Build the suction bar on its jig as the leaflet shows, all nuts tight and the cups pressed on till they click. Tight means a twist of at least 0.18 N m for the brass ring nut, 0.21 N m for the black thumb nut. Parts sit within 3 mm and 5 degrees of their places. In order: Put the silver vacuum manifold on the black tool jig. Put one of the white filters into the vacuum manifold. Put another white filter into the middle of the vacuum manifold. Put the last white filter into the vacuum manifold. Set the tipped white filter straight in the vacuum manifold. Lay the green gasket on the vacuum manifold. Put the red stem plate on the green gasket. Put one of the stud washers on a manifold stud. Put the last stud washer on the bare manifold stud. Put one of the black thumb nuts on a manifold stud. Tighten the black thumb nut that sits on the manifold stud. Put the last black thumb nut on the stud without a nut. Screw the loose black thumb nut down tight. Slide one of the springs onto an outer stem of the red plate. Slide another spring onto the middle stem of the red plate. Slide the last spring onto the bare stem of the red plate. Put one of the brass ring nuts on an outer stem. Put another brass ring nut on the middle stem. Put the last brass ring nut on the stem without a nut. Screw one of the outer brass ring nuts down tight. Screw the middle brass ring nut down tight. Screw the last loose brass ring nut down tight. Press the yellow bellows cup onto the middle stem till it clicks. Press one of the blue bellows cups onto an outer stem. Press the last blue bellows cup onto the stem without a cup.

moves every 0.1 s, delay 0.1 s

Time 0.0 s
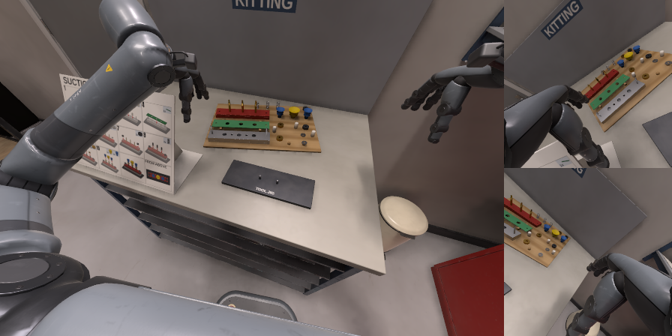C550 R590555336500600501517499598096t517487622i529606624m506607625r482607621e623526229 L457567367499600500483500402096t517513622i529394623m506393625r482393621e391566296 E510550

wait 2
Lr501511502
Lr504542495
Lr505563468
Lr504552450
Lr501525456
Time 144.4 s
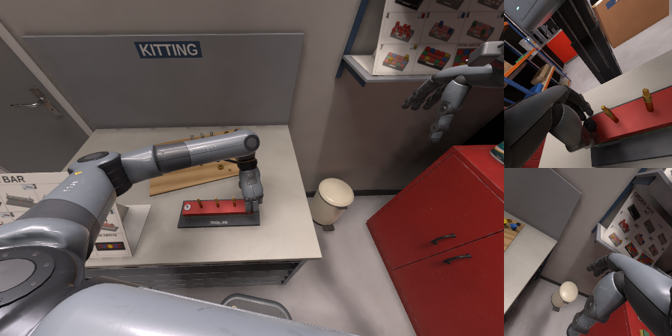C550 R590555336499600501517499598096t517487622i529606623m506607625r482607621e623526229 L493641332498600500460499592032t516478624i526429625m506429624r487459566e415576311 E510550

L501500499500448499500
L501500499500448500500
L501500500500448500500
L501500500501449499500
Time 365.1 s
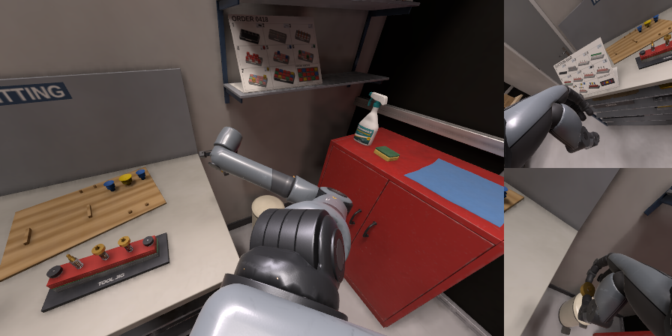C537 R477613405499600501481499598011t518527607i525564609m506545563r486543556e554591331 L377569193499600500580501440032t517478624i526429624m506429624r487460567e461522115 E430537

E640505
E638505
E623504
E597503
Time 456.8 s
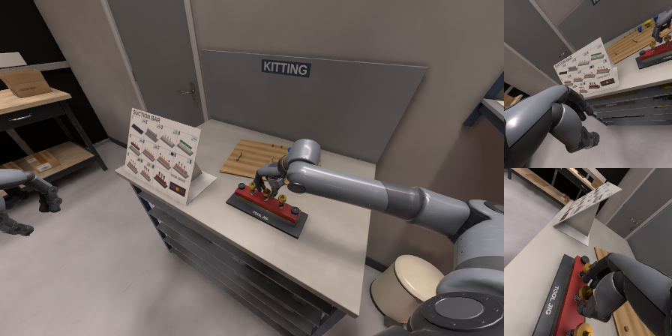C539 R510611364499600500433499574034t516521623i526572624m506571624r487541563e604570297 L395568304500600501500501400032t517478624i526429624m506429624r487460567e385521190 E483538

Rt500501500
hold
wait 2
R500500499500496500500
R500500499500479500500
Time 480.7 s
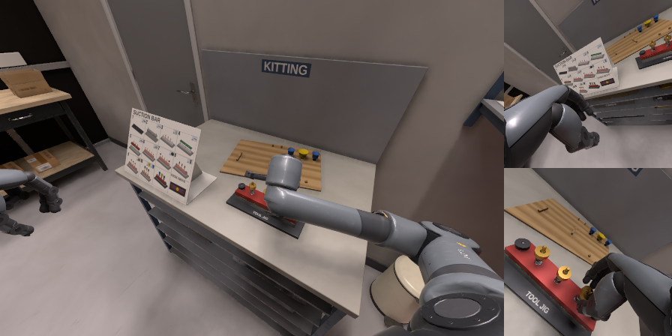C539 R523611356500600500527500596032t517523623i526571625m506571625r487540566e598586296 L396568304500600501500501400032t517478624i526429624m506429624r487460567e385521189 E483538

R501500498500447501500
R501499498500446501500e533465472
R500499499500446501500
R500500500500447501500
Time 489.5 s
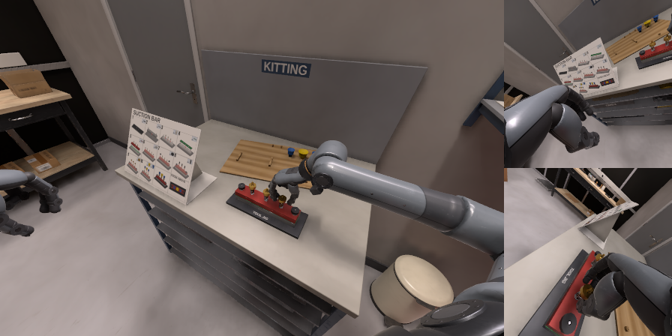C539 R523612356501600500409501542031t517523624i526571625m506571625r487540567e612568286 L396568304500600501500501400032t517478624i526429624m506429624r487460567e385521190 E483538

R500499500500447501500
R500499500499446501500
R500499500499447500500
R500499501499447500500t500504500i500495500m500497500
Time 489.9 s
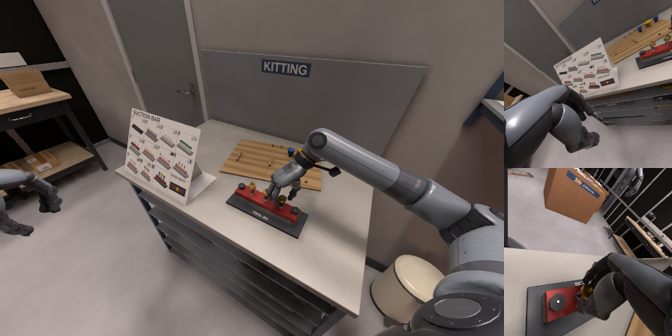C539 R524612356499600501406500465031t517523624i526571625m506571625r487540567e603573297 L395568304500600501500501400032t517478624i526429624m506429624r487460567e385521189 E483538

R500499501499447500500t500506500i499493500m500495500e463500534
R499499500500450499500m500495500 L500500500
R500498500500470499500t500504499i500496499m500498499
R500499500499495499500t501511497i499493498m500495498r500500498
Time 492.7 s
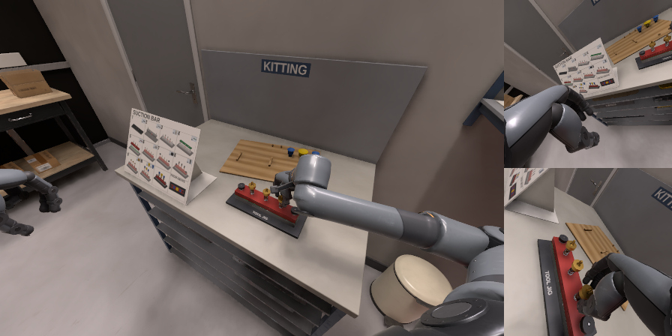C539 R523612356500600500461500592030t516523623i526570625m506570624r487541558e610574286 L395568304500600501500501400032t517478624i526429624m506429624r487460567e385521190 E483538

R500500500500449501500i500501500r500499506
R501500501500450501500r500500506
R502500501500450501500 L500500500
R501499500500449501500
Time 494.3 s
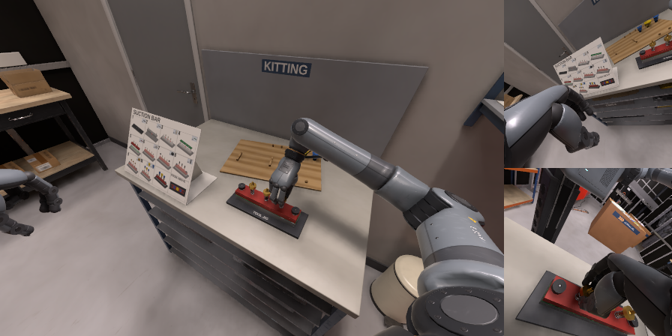C539 R524612356500600501426500433018t517530623i525564624m506566624r487540564e592573308 L396568304500600501500501400032t517478624i526429624m506429624r487460567e385521189 E483538

R499499499500552501500m500486495r500500497
R499499499500552501500t504524491m500487495
R499499500500551501500t504522492i499489496r500500497
R499500501500549500500t504519494i499490497m500489496
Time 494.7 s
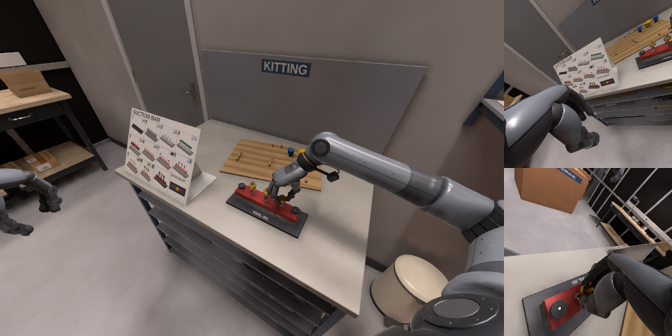C539 R523611356500600500401500514017t516531623i525564624m506566624r487540561e609564291 L396568304500600501500501400032t517478624i526429624m506429624r487460567e385521190 E483538

R499500500501547500500t503516495i499492497m500491496r500501497e513486480
R498500500501546500500t502515496i499492498m500492497e506518483
R499499501500548501500t501514496i499493498r500501498e498539489
R499499501500551501500r500501498
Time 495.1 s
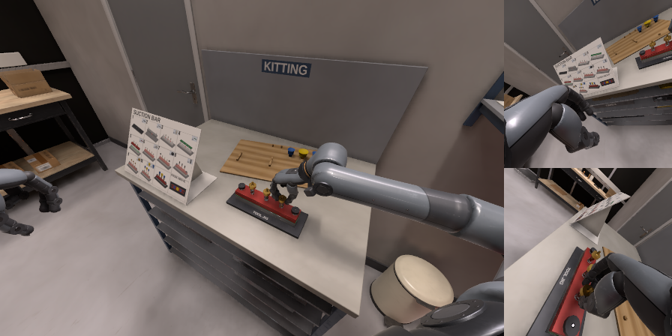C539 R523612356500600500434500575018t517530623i525564624m506565624r487541558e612569284 L396568304500600501500501400032t517478624i526429624m506429624r487460567e385521190 E483538

R499499501501552500500r500501499
R499499502501552499500r500501499
R500499502500552499500t501510498i500496499m500495499
R500498502500552500500t500502500i500499500m500499500
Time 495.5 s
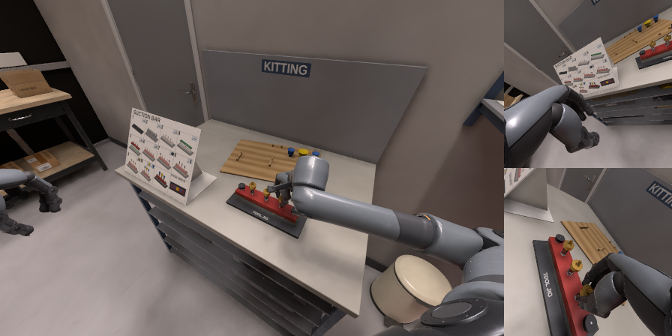C539 R523612356499600500496500600018t517529623i525564624m506565624r486542556e607579289 L396568304500600501500501400032t517478624i526429624m506429624r487460567e385521190 E483538

R500498502500546499500t500499500i500501500m500501500r500499501
R500499501500525499500i500502500m500502500
R500499500500507499500t501500499i500503500m500503500
Rt501499499i500503500
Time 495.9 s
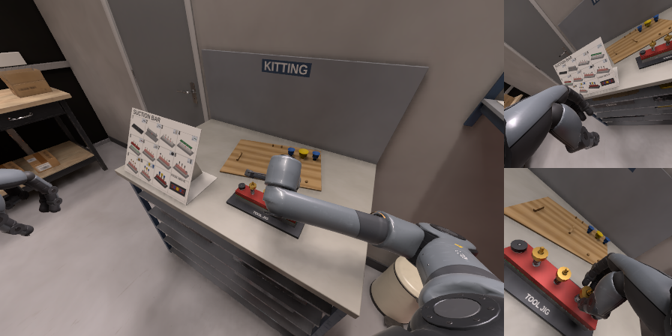C539 R523611356499600501546500589023t516526624i525565624m506567625r487542557e593589298 L396568304500600501500501400032t517478624i526429624m506429624r487460567e385521189 E483538

Rt501498500i500503500m500503500
Rt500498500
hold
Rt500499500i500501500r500499502
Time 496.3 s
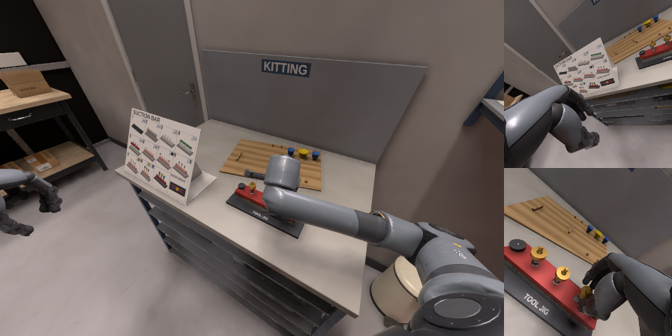C539 R523611356499600501546500589028t517524623i526569624m506570625r487542557e592589299 L396568304500600501500501400032t517478624i526429624m506429624r487460567e385521189 E483538

R500500500500498500500t500499500i500502500r500499505
R500501500500491500500t500499500m500501500r500499505
R500501499500475500500t500499500r500499506
R501501499500461500500r500500505
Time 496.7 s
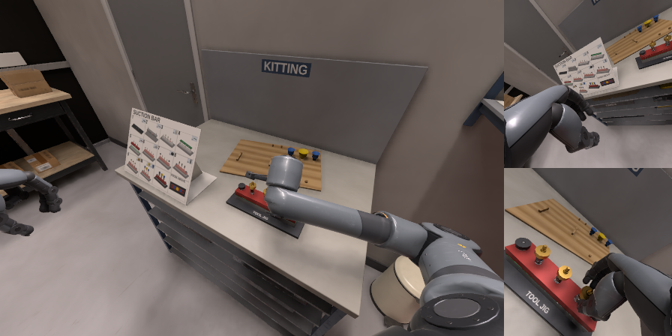C539 R523612356499600500536500593030t517524623i526570624m506571625r487540562e594588298 L396568304500600501500501400032t517478624i526429624m506429624r487460567e385521189 E483538

R501500498500455500500
R500499498500454500500
R500499499500454501500
R500500500500454501500t500503500i500497500m500496500
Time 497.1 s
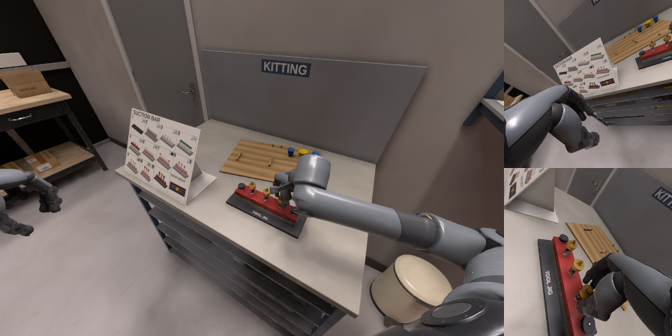C539 R523612356500600500471500596031t517523623i526571624m506571625r487540566e607579288 L395568304500600501500501400032t517478624i526429624m506429624r487460567e384521190 E483538

R501500500500455501500t500504500i500496500m500495500
R501499500500461501500m500495500
R500498500500479501500t500503500i500496500m500496500
R500499501500502501500t500500501m500497500
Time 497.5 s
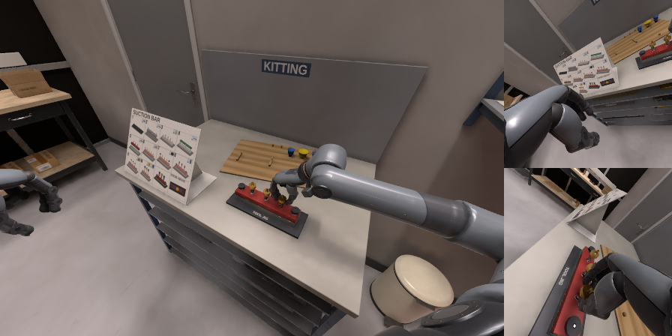C539 R523612356500600501422500563023t517526623i525567624m506566625r487540566e612568284 L396568304500600501500501400032t517478624i526429624m506429624r487460567e385521190 E483538

R499500501500527501500t501510498i500497499m500495498e496522496
R499500500500545500500t503525492i499490497m500489495r500500497
R499500500500553500500t504534486i499486495m500485493
R499499502501556500500t503526490i499490497m500488495r500500497
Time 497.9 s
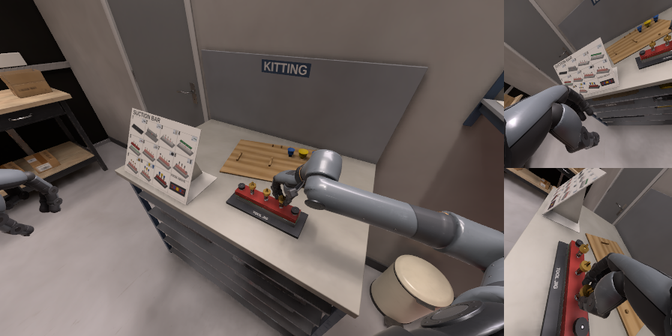C539 R523612356500600500457500591018t517530623i525564624m506565624r487540565e610575284 L395568304500600501500501400032t517478624i526429624m506429624r487460567e385521190 E483538

R500498502501556500500t502520494i499491498m500489496r500500497
R500498502501551499500t501512497i500495499m500493498r500500498
R500498502500529499500t500504499i500498499m500498499r500500501
R500498501500505499500t500500499i500501500m500501500
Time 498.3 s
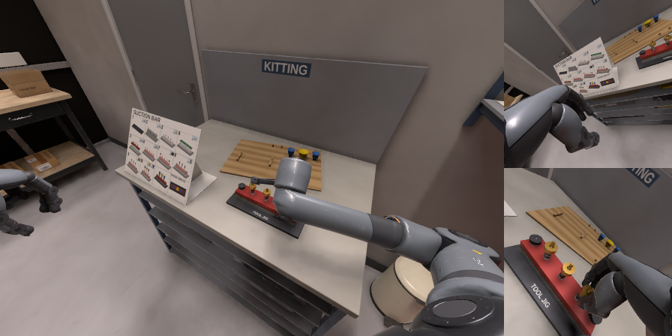C539 R523612356499600500532500595019t516528623i525563624m506565625r487540562e596589295 L396568304500600501500501400032t517478624i526429624m506429624r487460567e385521189 E483538

R501499500500485500500t501500500i500502500m500501500
R501499500500476500500t501500500i500503500m500502500
R501499500500484500500t500499500i500503500m500503500
R500499500500494500500t500498499i500504500m500504500
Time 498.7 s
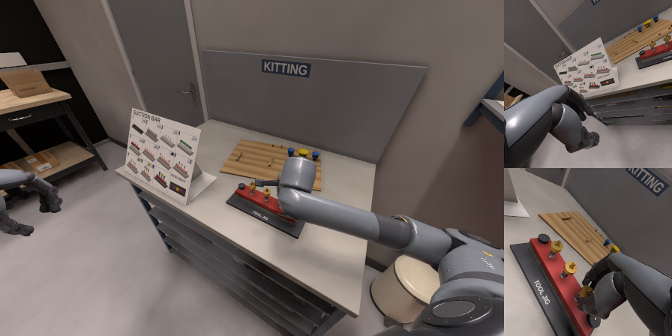C539 R523612356499600500511500599023t517526624i525566624m506566625r487540564e600586293 L396568304500600501500501400032t517478624i526429624m506429624r487460567e385521190 E483538

Ri500501500
Rt499500500i500499501m500496500r500500503
Rt500499501
Rt500499501i500497501m500495500
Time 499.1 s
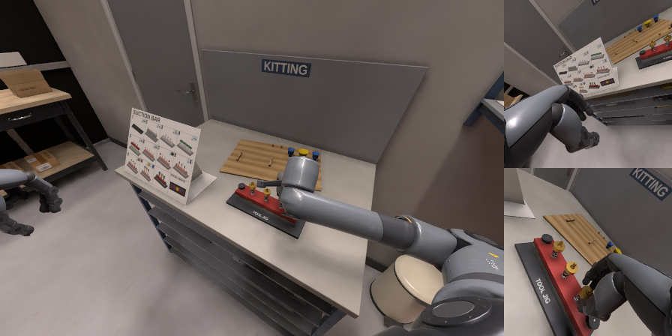C539 R523611356499600500508500600026t517524623i525567624m506567625r487540565e601585292 L396568304500600501500501400032t517478624i526429624m506429624r487460567e385521189 E483538

Rt500505499i500498499m500498499
Rt501519496i499492498m500493497r500500498
Rt503530490i499487495m500487494r500500497
R500500500500504500500t503526491m500488495
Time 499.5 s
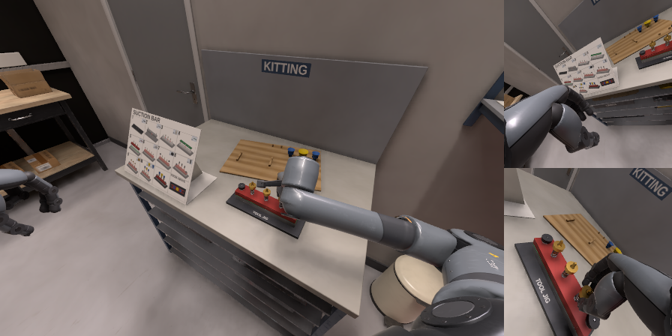C539 R523612356499600500508500600020t517527623i525564624m506564624r487541565e601585292 L396568304500600501500501400032t517478624i526429624m506429624r487460567e385521190 E483538

R501500501500516500500t503527490i499488496m500487495r500500497
R501500501500525500500t502518494i499492497m500491496
R500500501500517500500t500505499i500498500m500497499r500500501
Rt500499500i500501500m500501500
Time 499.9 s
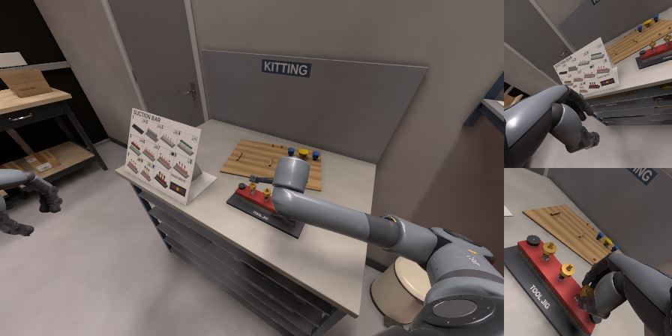C539 R523612356499600500532500595018t517528623i525563624m506564624r487541562e596588295 L396568304500600501500501400032t517478624i526429624m506429624r487460567e385521190 E483538

Rt500499500i500502500
R501500500t500499500i500503500m500502500
Rt500498500i500503500m500502500
Rt500497500i500503500m500503500
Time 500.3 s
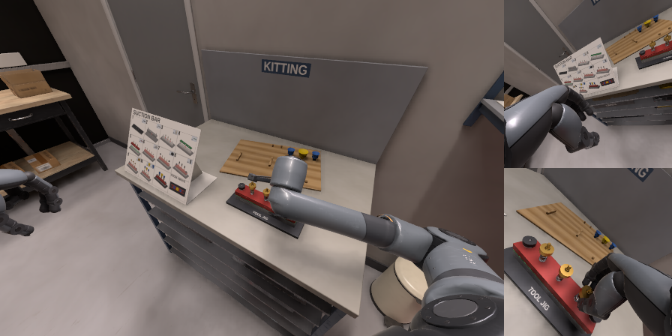C539 R523612356499600500533500594023t517525623i525566624m506566624r487541564e595589296 L396568304500600501500501400032t517478624i526429624m506429624r487460567e385521190 E483538

hold
hold
R500500500500499500500i500502500m500502500r500500501
R500500500500494500500i500502501m500502500r500500502
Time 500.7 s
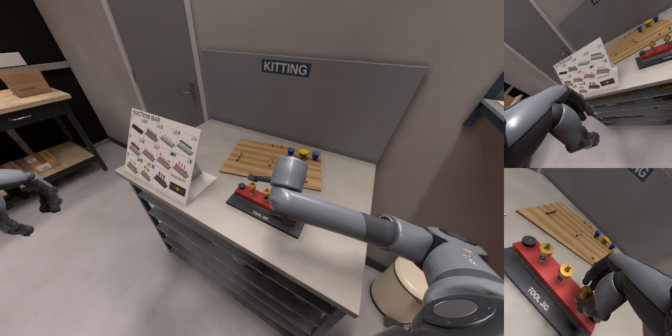C539 R523612356499600500533500594028t517523623i525568624m506568624r487541564e595589296 L396568304500600501500501400032t517478624i526429624m506429624r487460567e385521190 E483538

R500500499500474500500i500502501m500502500
R500500499500455500500e536472475
R501500498500446500500i500501500r500500501
R501500498500445501500
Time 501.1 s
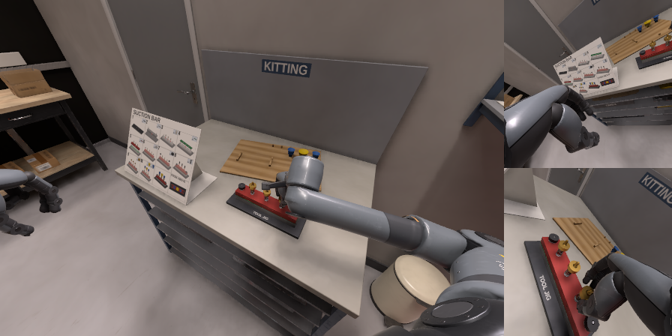C539 R523612356500600500487500599031t517523623i526570625m506571624r487541566e603583290 L396568304500600501500501400032t517478624i526429624m506429624r487460567e385521190 E483538

R501500499501447501500
R501499500501449501500
R500499501500450501500e501486506 L499500500
R500499501500450501500
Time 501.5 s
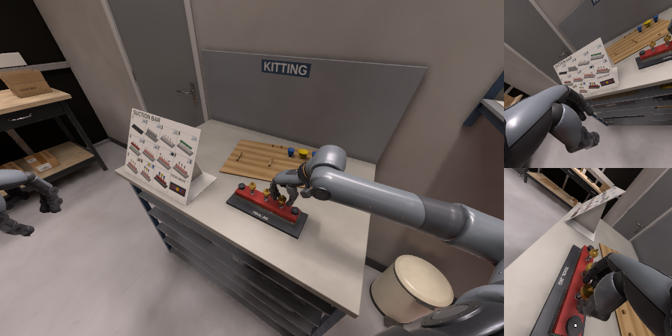C539 R523612356501600501420500561031t517523623i526571625m506571624r487540567e612570284 L396568304500600501500501400032t517478624i526429624m506429624r487460567e385521190 E483538

R500499500500464501500
R500499500499485501500
L500500500
Rt500501500i500499500
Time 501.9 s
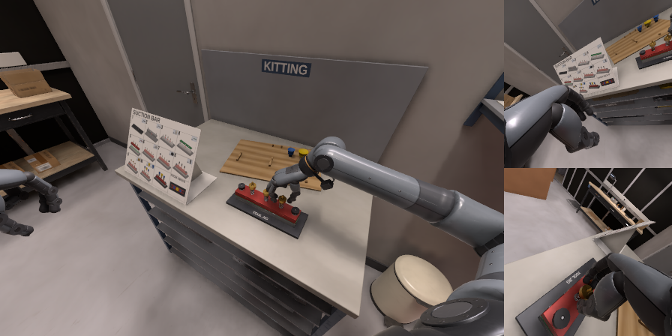C539 R523612356500600500403499524031t517523623i526571625m506571624r487540567e610570288 L395568304500600501500501400032t517478624i526429624m506429624r487460567e385521189 E483538

R500499499500500500500t500506500i499493500m500494500
R500500500i499494500m500495500
Rt501512498i500494499m500495499r500500499
Rt503525492i499490497m500490496r500500497
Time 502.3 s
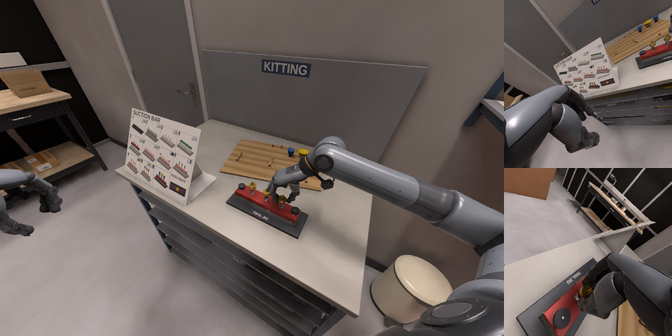C539 R523612356500600500403499524022t517527623i525566625m506566624r487540567e609570289 L395568304500600501500501400032t517478624i526429624m506429624r487460567e385521190 E483538

Rt505537483i499483493m500484492
Rt505537482i499482493m500484492r500500497
R499500500500516500500t505537482i498480492m500482492r500500497
R498500500500537500500r500500497e506507485
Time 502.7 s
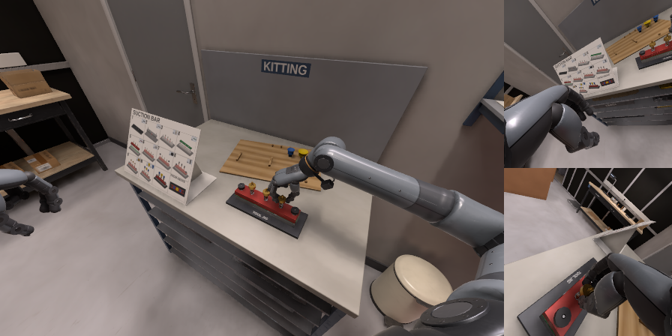C539 R523612355500600500404500527018t517530623i525565624m506565623r487541563e609570288 L395568304500600501500501400032t517478624i526429624m506429624r487460567e384521190 E483538

R497499501500549500500r500500497e500531483 L499500499
R498499502501554500500i498481493r500500497e492537491
R499499503501556500500
R500498503501556500500t504536483i499483494r500501498
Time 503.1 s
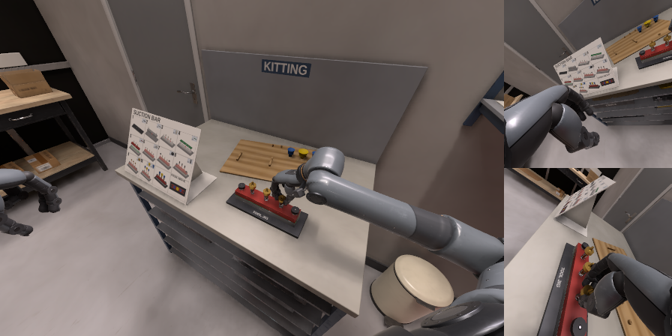C539 R523612356500600500446500584016t517531623i525563623m506565623r487541559e610579283 L395568304500600501500501400032t517478624i526429624m506429624r487460567e385521190 E483538

R501498503501541500500 L501500501
R501498502501519500500 L501500501
Rt506535484i499486495r500501498
Rt507534485i499488495m500482492
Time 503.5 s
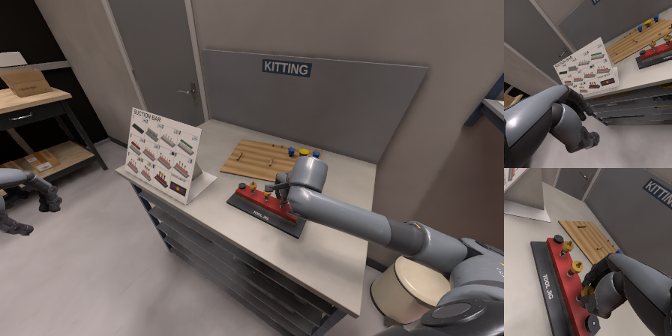C539 R523612356499600501491499600016t514531623i525561623m506566624r487542558e604587288 L396568304500600501500501400032t517478624i526429624m506429624r487460567e385521190 E483538

R502498502500500499500t507531487i499489496m500483493r500501499
R502498502500515499500
R503499503500536499500t507530487i499490496m500484493
R503498502500536499500t506529488
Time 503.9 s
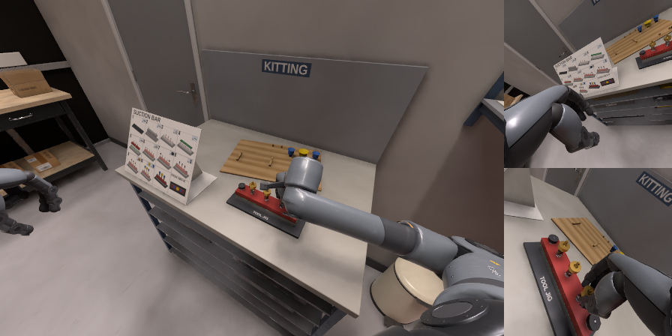C539 R522612356499600501507500600016t515531623i525561624m506566624r486543556e601588289 L396568304500600501500501400032t517478624i526429624m506429624r487460567e385521190 E483538

R503498501500519499500t507529488
Ri499491497
Rt509531487m500482492
Rt508529488
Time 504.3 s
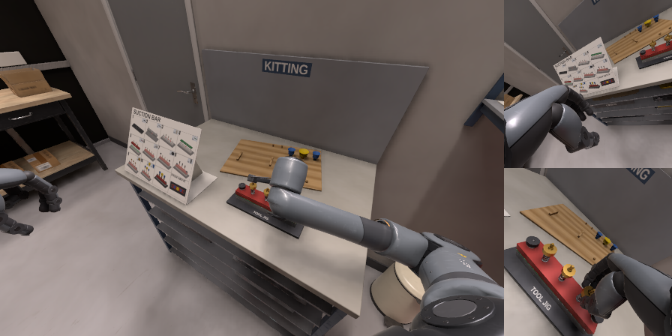C539 R522612356499600501532500595016t514530623i525561623m506567624r486543556e594592294 L396568304500600501500501400032t517478624i526429624m506429624r487460567e385521189 E483538

Rt504515496i500496499m500491497
Rt499500500i500500499m500500501
Rt500499500i500501500m500501500
R503499500t500499500i500502500m500502500
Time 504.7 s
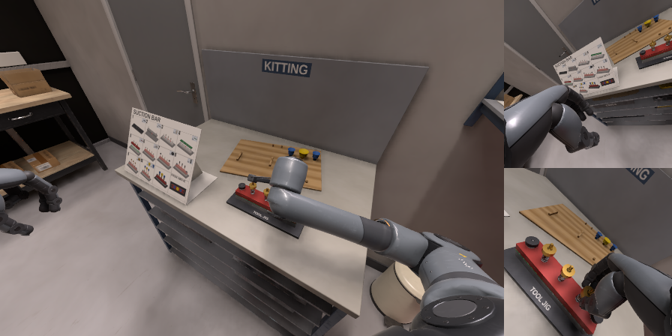C539 R523611356499600501532499595020t514528623i525562623m506567625r486543556e594592295 L396568304500600501500501400032t517478624i526429624m506429624r487460567e385521189 E483538

Rt500499499i500502500m500503499
Rt500499499i500502500m500504500
Rt501495500i501506500m500504500r500499504 L500500499
R500500500t502494500i501508500m500501500r500498506
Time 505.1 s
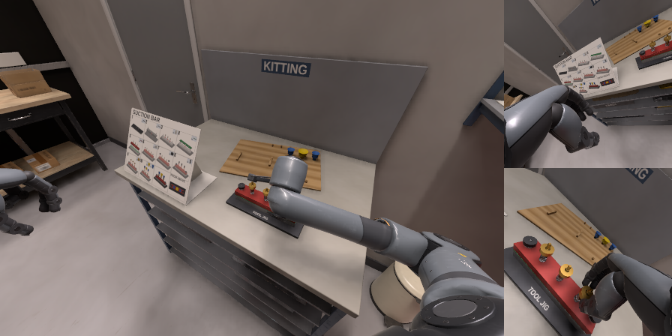C539 R523611356499600501532499595025t514526623i525565624m506571624r486543557e593592295 L396568304500600501500501400032t517478624i526429624m506429624r487460567e385521190 E483538

Rt502496501i501507501r500497507
Rt502499501i500502501r500499505
Rr500500504
Rt501501500
